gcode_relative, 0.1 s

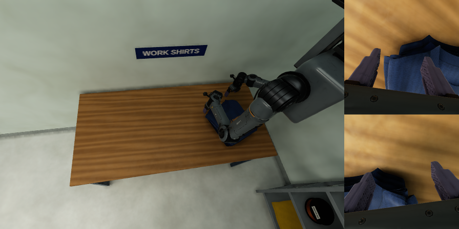R 361 -145 107, 0 0 -100, -1 -100 0, 94. L 316 136 114, 0 0 -100, -1 -100 0, 69. Base. Camera -27 792 1271, 35 -28 -89, -50 -86 8

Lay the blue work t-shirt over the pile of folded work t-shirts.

T2 G91 G1 X-7.0 Y-0.4 Z-0.8 A0.0 B-0.1 C0.0 S66.1
